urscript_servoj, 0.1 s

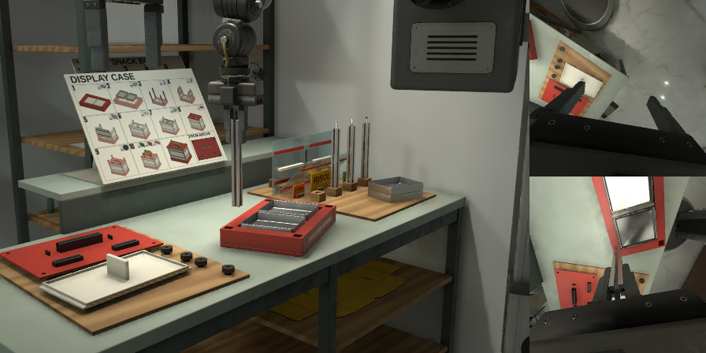R joints 99 10 -112 96 -69 7 85, 513 -86 242, 0 0 -100, -100 0 0, 18. L joints -29 132 28 118 -64 28 145, 432 421 426, 0 0 -100, 0 100 0, 110. Torso joints 915. Base. Camera -50 1121 454, 37 -90 -22, -92 -38 0
servoj([1.7285, 0.1733, -1.9596, 1.6687, -1.1988, 0.1191, 1.4919]) # right
rq_move(214) # right
servoj([-0.5040, 2.3118, 0.4860, 2.0608, -1.1177, 0.4804, 2.5388]) # left
rq_move(0) # left
set_torso([0.915])
set_base([0.000, 0.000, 0.0000])

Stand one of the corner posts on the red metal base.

servoj([1.7107, 0.1119, -1.9587, 1.5972, -1.1976, 0.1293, 1.4708]) # right
rq_move(255) # right
servoj([-0.5036, 2.3123, 0.4869, 2.0617, -1.1175, 0.4811, 2.5404]) # left
